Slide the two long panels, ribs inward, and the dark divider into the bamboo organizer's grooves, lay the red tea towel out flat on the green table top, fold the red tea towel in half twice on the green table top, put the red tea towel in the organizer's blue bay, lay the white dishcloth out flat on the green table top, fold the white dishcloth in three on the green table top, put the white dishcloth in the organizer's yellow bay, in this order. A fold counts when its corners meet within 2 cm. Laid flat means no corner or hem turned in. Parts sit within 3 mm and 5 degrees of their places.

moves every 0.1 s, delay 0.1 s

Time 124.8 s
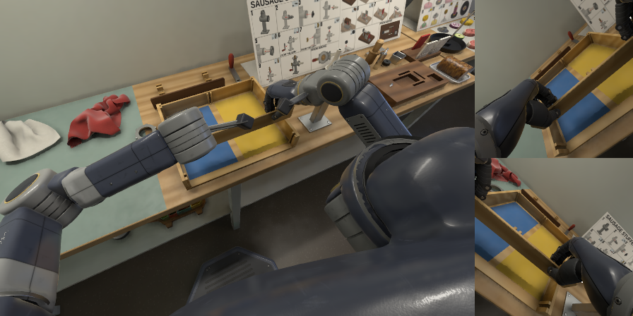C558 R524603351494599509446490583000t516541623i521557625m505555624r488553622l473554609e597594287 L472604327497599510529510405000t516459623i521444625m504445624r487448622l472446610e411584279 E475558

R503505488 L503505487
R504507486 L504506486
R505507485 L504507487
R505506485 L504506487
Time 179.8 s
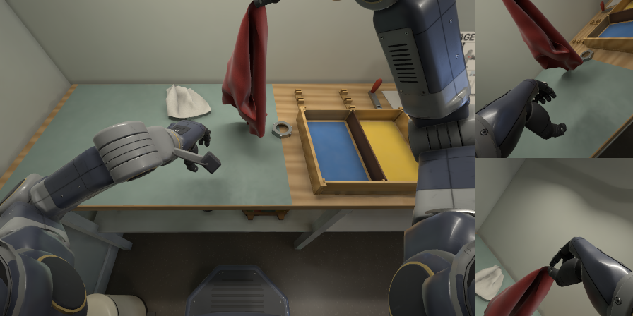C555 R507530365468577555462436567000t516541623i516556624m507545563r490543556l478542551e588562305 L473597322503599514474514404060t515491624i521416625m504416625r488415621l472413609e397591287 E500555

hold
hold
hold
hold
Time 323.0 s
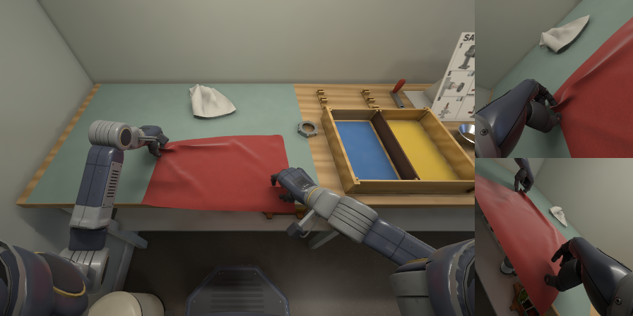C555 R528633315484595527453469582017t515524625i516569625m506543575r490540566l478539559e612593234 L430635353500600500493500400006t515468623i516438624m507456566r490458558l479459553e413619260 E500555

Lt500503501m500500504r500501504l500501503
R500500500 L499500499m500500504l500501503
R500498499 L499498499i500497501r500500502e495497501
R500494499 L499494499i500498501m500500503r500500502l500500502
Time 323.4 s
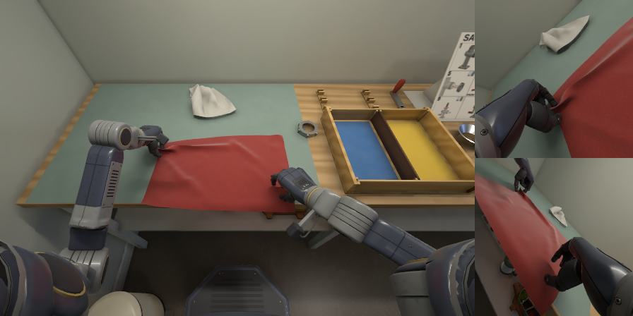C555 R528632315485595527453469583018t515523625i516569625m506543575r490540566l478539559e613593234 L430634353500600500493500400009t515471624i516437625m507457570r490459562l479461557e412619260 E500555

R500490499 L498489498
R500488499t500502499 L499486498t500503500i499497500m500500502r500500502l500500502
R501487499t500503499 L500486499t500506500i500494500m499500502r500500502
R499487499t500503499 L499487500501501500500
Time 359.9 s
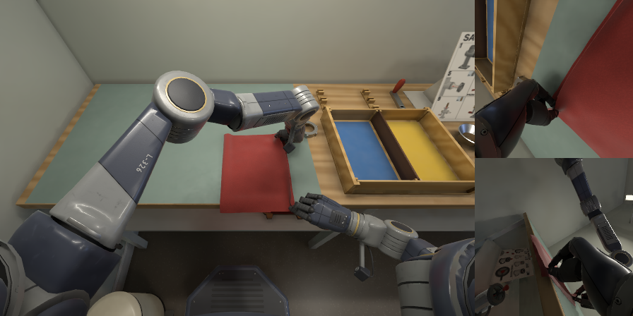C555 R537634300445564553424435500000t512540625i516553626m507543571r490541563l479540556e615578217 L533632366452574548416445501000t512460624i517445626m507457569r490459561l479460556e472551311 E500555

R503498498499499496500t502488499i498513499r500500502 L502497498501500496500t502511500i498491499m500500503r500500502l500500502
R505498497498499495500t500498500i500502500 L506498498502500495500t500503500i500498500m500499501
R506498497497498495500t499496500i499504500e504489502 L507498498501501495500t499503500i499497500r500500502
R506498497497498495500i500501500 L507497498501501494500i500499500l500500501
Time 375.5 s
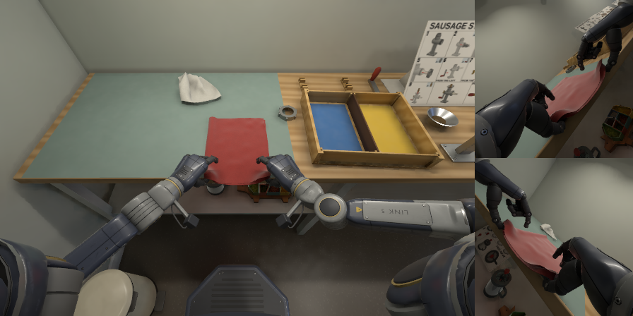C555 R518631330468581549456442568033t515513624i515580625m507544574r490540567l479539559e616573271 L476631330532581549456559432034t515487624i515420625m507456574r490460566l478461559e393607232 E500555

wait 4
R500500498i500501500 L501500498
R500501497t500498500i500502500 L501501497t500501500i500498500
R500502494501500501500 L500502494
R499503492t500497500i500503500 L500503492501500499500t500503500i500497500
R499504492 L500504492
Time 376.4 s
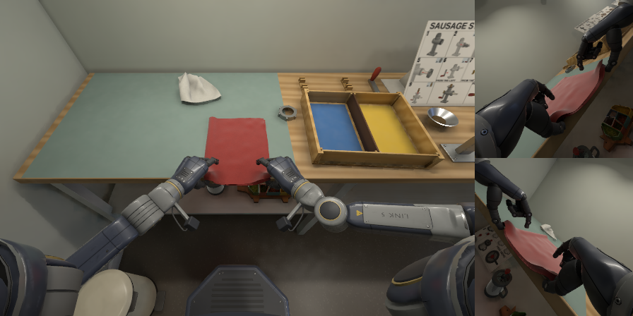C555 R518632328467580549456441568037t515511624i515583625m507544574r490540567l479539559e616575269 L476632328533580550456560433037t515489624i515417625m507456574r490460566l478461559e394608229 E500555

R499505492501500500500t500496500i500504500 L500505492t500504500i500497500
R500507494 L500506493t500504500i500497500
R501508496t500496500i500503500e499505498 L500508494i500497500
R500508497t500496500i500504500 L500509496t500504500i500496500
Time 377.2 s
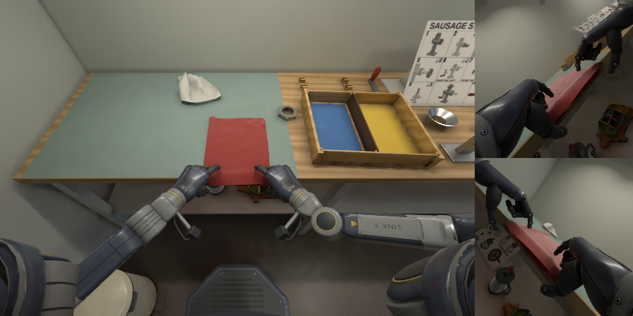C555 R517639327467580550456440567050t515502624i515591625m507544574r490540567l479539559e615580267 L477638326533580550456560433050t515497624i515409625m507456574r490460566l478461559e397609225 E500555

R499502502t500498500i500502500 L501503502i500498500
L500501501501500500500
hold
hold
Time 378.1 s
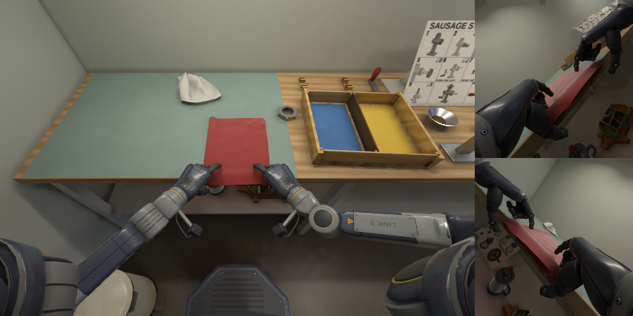C555 R517639329467580550456440567053t515501624i515593625m507544574r490540567l479539559e614581268 L477639329533580551456560433053t515499624i515407625m507456574r490460566l478461559e397610227 E500555

R498499507 L501499508
R499498507 L502498507
R501495503t500505501i500495501r500500499 L501495503t500495501i500505501
R501493499t500503500i500497500 L499492499t500497500i500503500
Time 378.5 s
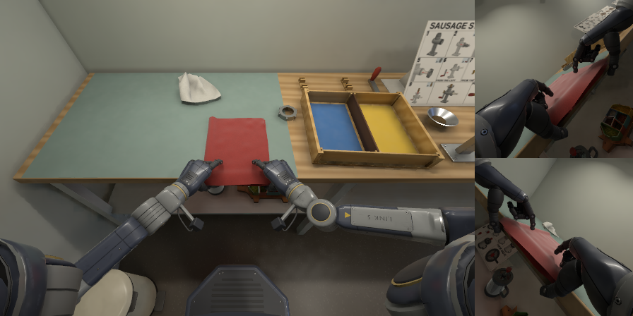C555 R517638332467580550456440567049t515503625i515591626m507544574r490540566l479539559e614580270 L478638331533580551456560433050t515497625i515409626m507456574r490460566l478461559e397611230 E500555

R501491498t500505500i500495500e502493502 L498491497t500494500i500506500
R500491498t501513500i501487500m500500497r500500497l500501498 L499492497t501486500i501513500m500500497r500500497l501500498
R501492497t500503500i500497500m500500501r500500501l500501500 L499493497t500497500i500504500m500501500r500500501l501500500e494495503
R502493496t500502500i500497500r500500501l500500501 L498493497t500498500i500502500r500500501
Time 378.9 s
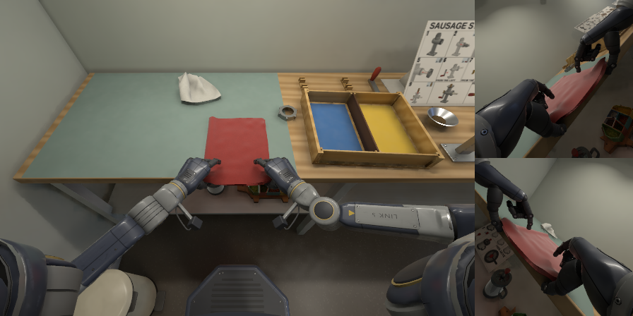C555 R517635331467580550456440567037t515511625i516582626m507544572r490540564l479539558e615577270 L477635331533580551456560433036t515488625i515419626m507456573r490460564l479461558e395609231 E500555

R502494496t500502499i500497499m500500502l500500501 L498494497t500494499i500506499m499500500r501500500l500501500
R502494496t500507499i500491499m500500498r500501498l500500499 L498494496t500491499i500509499m500500497r500500497l500500498
R502495497t500500499i500498500m499500500r500500501l501500500 L498495497t500500499i500501500m500500501r500500501l500500501
R501497498t500503500i500496500r500500501l500500501 L498497498t500502500i500497500m500500502r500500502
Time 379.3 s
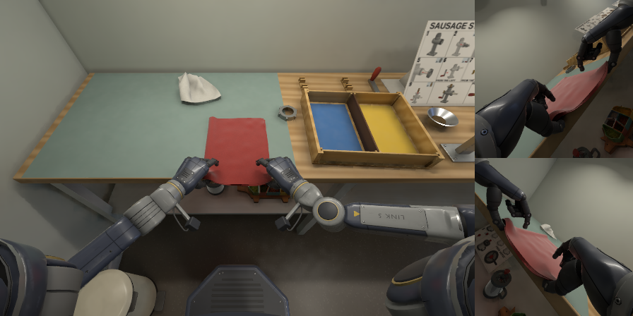C555 R518632330467580550456440567033t515513624i515578625m506544574r490540566l479539559e616575269 L476632330533580551456560433030t515485624i515423625m506457573r490460565l479461559e393608231 E500555

Rt500500501i500502500m500500501
R500499499t500501500
hold
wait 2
R501500498t500501500i500499500 L499500498t500498500i500501500
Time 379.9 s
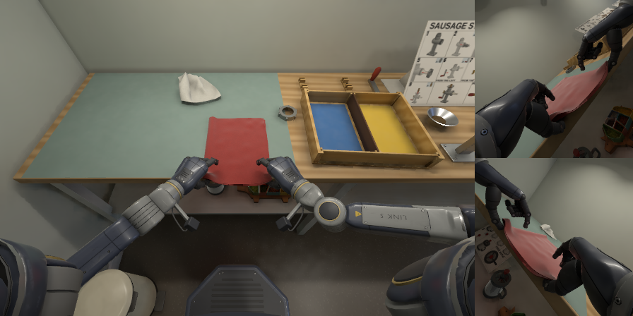C555 R518632330467580550456440567032t515514624i515579625m506544574r490540566l478539560e616575269 L476632330533580551456560433033t515486624i515421625m506456574r490460566l479461560e393607231 E500555

R501501497t500508500i500492500m500500499r500500499l500500499 L499501496t500491500i500507500m500500499r500500499l500500499
R501501496t500503500i500497500m499500500 L498501495t500496500i500503500m501500500r499500500l500500499
R502501495t500508500i500493500m500500501 L498501496t500492500i500507500m501500500r499500500l500501500
R502502496t500503500m500500501 L498501497t500497500m500500501r500500501l500500501
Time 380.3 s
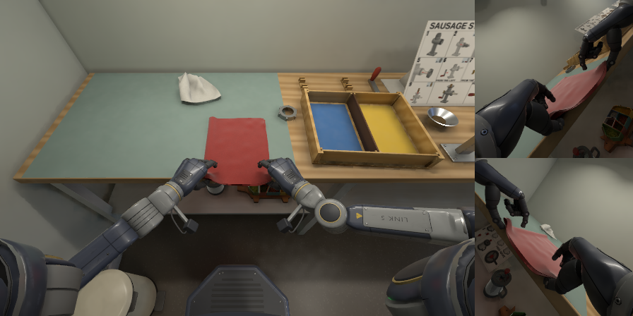C555 R519633328467580550456440567025t515519624i515574625m506543574r490540566l478539559e616575267 L475633328533580551456560433024t515480624i515425625m507456574r489460566l479461559e393607229 E500555

R501502496t500507500i500492500r500500501 L498501496t500493500i500508500m499500500r501500500
R502501496t500504500i500497500 L498502496t500499500i500502500
R502501496t501510498i501490498m500500497r500500498l501500499e501499499 L499502496t500490498i501510498m500500498r500500498l500500498
R502502496t500501500i500497500m500501500r499500500l501500500 L498502496t500495500i500506500m500500501r499500500l500500499
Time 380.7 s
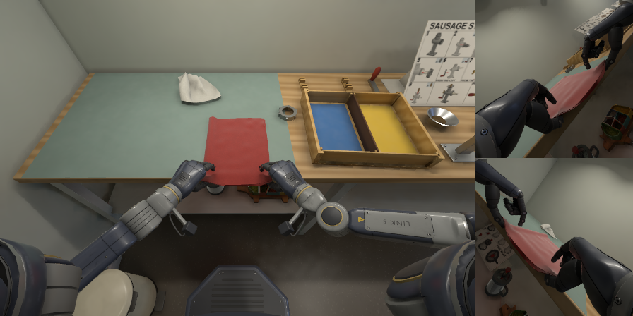C555 R520634327467580550456440567010t516528623i516564625m506543573r490540565l479539559e617575266 L474633327533580551456560433011t515472624i516435624m506457573r490460565l479461559e393606227 E500555

R502502497t500502500i500497500m500500501r500500501 L498501496t499497500i499503500m500500501
R502501497t499500501i499499501r500500501 L498501496t499499501i499501501m500500501r500500501l500500501
R501501496t500503500i500497500l500500501 L498501497t500497500i500503500
Rt500503500i500496500 Lt500496500i500504500
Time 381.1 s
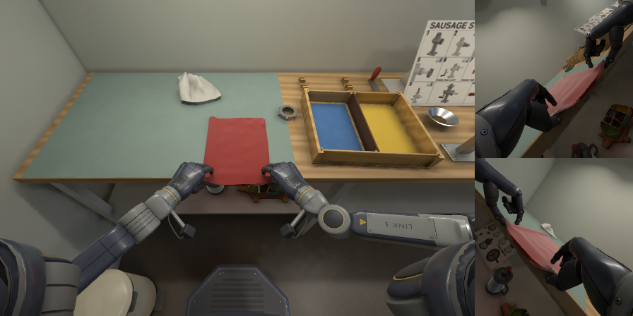C555 R521634326467580550456440567008t515529624i516562625m506543575r490540566l479539560e617576265 L474634326533580551456560433007t515469624i515438625m506457574r490460566l478461560e393606225 E500555

R500500499t500504500i501495500 Lt500496500i500505500
Ri500496500 L500500499t500496500i500504500
Rt499503500i500495500 Lt500496500i501505500
Rt499503500i500495500 Lt500496500i501505500
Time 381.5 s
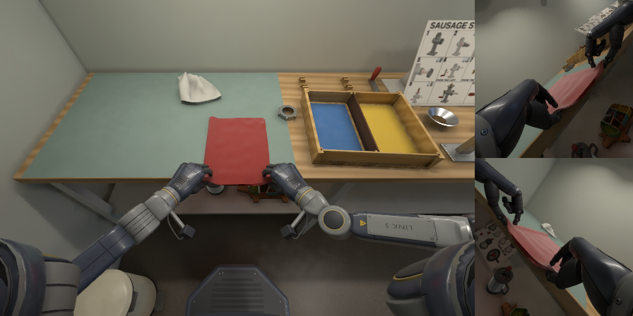C555 R521634326467580550456440567003t515533624i516558625m506543575r490540566l479539560e617576265 L474634326533580551456560433000t515465624i516443625m506457574r490460566l478461560e393605225 E500555

Rt500504500i501495500 Lt500496500i501505500
Ri500495500 Lt500496500i500505500
Rt500504500i500495499 Lt500496500i500505499
Rt500504500i501494498 Lt500495500i501506499
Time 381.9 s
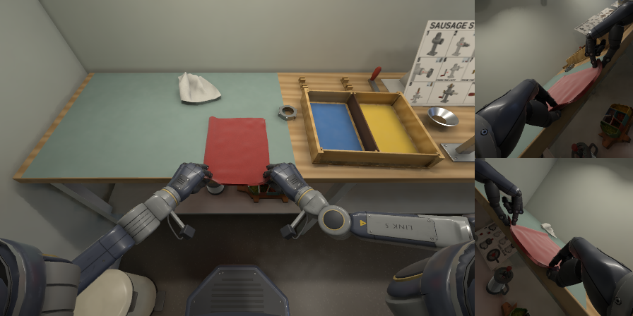C555 R521634326467580550456440567000t515535624i516553626m506543575r490540566l479539560e617576265 L474634326533580551456560433000t515463625i516446626m506457574r490460566l478461560e393605225 E500555

Rt500505500i501494498 Lt500493500i501507498
Rt500506500i501495499 Lt500492499i500502499
Rt500508499i500500501 Lt501492498i501507498
Rt501508498i501496499 Lt502480492i504520492m500500498r500500498l501500498
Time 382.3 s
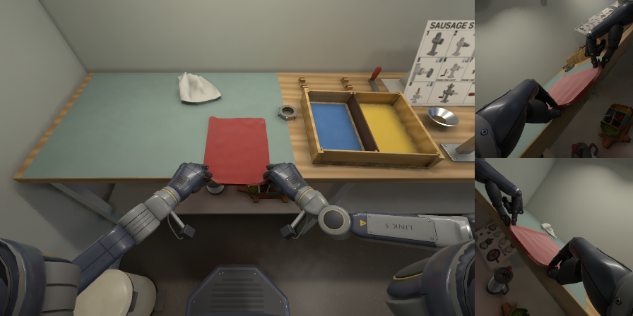C555 R521634326467580550456440567000t514538626i516553626m506543575r490540566l479539560e617576265 L474634326533580551456560433000t515460626i516445626m506457574r490460566l478461560e393605225 E500555

Rt502520493i503482493m500500497r500500498l500500498 Lt504470485i507532484m500500497r500500497
Rt504531486i506470485r500500497 Lt505464482i508536481m500500497l501500497
Rt505536482i507466481m500500497r500500497l501500497 Li507535481m500500497r500500497
Rm500500497r500500497 Lm500500497r500500497l501500497
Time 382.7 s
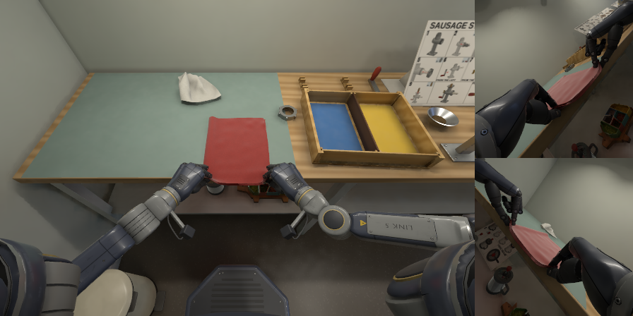C555 R521634326467580550456440567000t514539625i516552626m506543572r490540564l479539558e617576265 L474634326533580551456560433000t515461626i516448626m506457571r490460563l479461557e393605225 E500555

Rm500500497r500500497l501501498 Lm500500497r500500497
Rm500500497r500500497l500500498 Lm500500497r500500497l500500498
Rm500500497r500500497l500500498 Lm500500497r500499497l500500498
Rm500500497l500500498 L500499500m500500497l500500498
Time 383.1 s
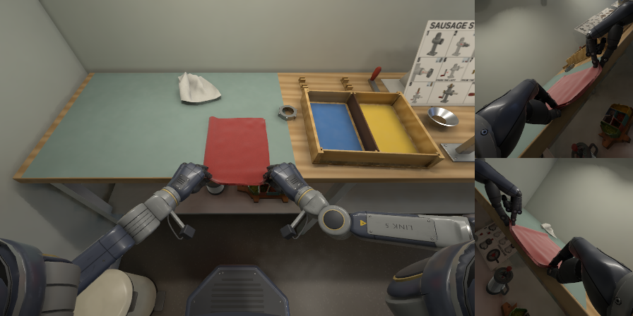C555 R521634326467580550456440567000t514539625i517552626m506544568r490540560l479540555e617576265 L474634326533580551456560433000t515461626i517448626m506456567r490460559l479461554e393605225 E500555

R500499500m500500497r500501497l500501498 L500498500m500500497r500499498l500499498
R500498500m500500497l500501498 L500497500r500499498
R500497500l500501498 L499497500m500499498l500499499
R500497500m500501498r500501498 Lr500499499l500499499
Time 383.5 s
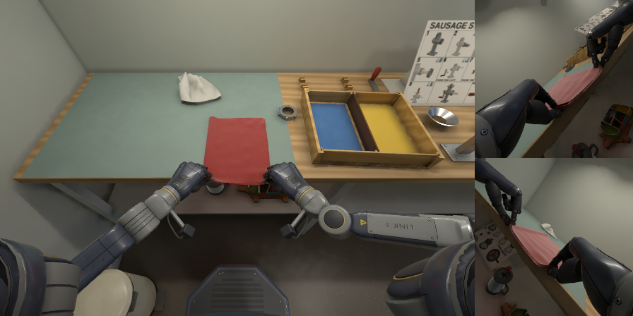C555 R521634326467580550456440567000t514539625i517552626m506544564r490541558l478541552e617575265 L473633326533580551456560433000t515461626i517448626m506456564r490459557l479460552e392605226 E500555

Rl500501499 L500498499m500499499r499499499
Rm500501499r499501499l500501499 Ll500499499
R500499500r499502499 Lr500499499
hold
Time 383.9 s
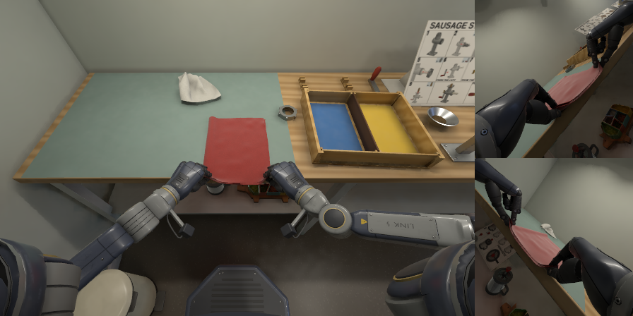C555 R521633326467580550456440567000t514539625i517552626m506545563r490543556l478542551e617575265 L473633326533580551456560433000t515461626i517448626m506455563r490458556l478458551e392605226 E500555

hold
hold
Re500511486
R500500498e500525467
Re497531459 L500499499
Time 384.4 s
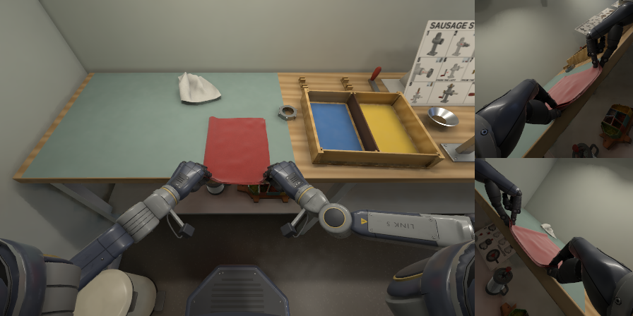C555 R521633326467580550456440567000t514539625i517552626m506545563r490543556l478542551e618580258 L473633326533580551456560433000t515461626i517448626m506455563r490457556l478458551e392605226 E500555

R500499499e493530460
Re490528463
Re488524468
Re488520473
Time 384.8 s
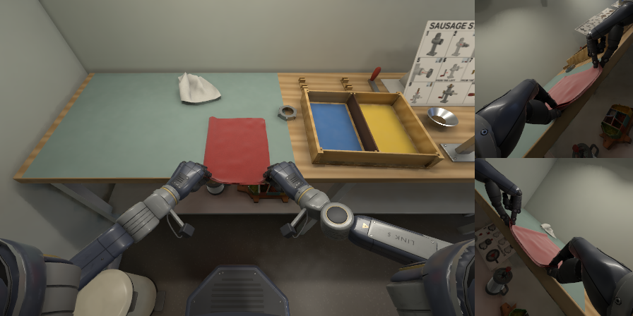C555 R521634326467580550456440567000t514539625i517552626m506545563r490543556l478542551e614592242 L473633326533580551456560433000t515461626i517448626m506455563r490457556l478458551e392605226 E500555

Re488517478
Re488515482
Re489512484
Re490510486
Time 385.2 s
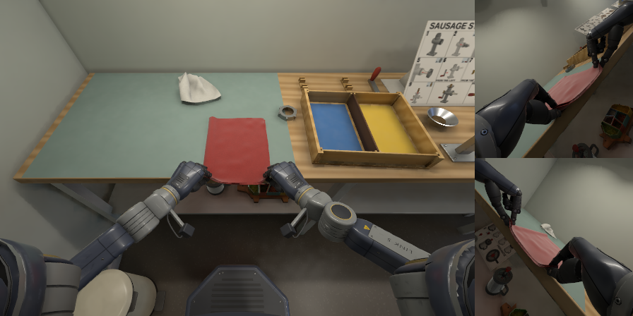C555 R521634327467580550457440567000t514539625i517552626m506545563r490543556l478542551e608599233 L473633326533580551456560433000t515461626i517448626m506455563r490457556l478458551e392605226 E500555

Re491509488
Re491509490
R500498500500501500500 L500499500
R500496501499502500500 L500496501499499501500
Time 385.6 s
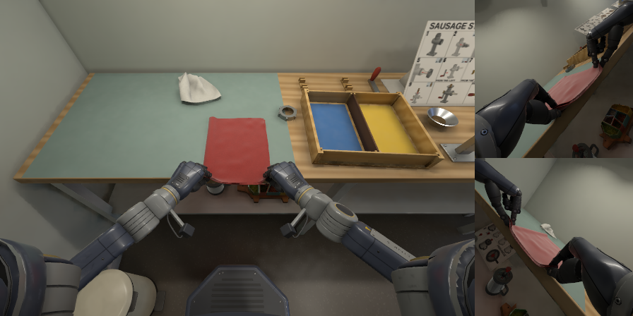C555 R521633327467580550457440567000t514539625i517552626m506545563r490543556l478542551e604603229 L473633326533580551456560433000t515461626i517448626m506455563r490457556l478458551e392605227 E500555

R501493504497503498500e503499510 L500492504497497502500
R501488508495505497500 L501488508495495502500
R500484511494507497500 L501484511494493503500e501505524
R500482512494508496500 L500483511494492504500
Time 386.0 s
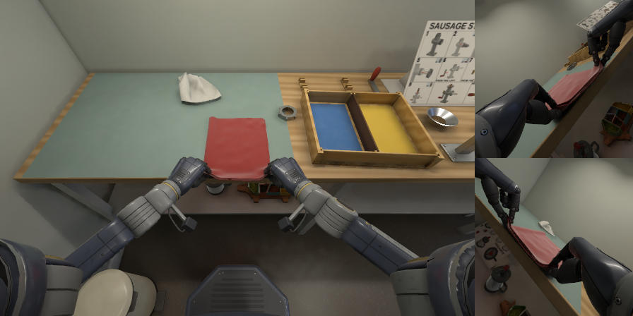C555 R521630329472584547459445573000t515539625i516552626m506545563r490543556l478542551e606603237 L474629329528583548459555428000t515461626i517448626m506455563r490457556l478458551e392607234 E500555

R499482511493507497500 L499483511493492503500
R499484511492506500500 L499485511492493500500
R501486511492506504500 L500487511492494497500e510510522
R501488511492505506500e502494523 L499487511492495494500
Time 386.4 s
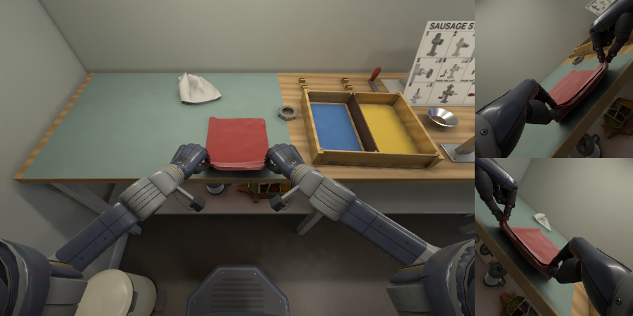C555 R521623334478589539466455583000t515539625i516552626m506545563r490543556l478542551e606602250 L473623334521589540466545418000t515461626i517448626m506455563r490457556l478458551e396611244 E500555

R501489511491504507500 L498488511491496493500
R501489512491504508500 L499489511491496492500
R501489512491504508500 L499490512491496492500
R501490511491504508500 L499489512491496492500
